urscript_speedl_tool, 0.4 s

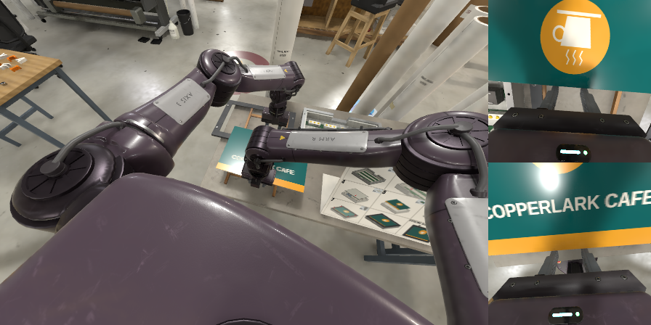R 51 603 251, 3 100 9, 96 0 -30, 45. L 130 604 504, -3 100 -9, -95 0 30, 42. Base. Head 32 60. Camera 1572, 0 87 49, 100 0 0

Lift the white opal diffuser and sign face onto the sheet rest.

speedl(in_tool([-0.001, 0.000, 0.000, 0.00, 0.00, 0.00]), a=5) # right
rq_move(151) # right
speedl(in_tool([0.000, 0.000, 0.000, 0.00, 0.00, 0.00]), a=5) # left
rq_move(157) # left
set_base([-0.042, 0.013, 0.000])
set_head([0.00, 0.00])
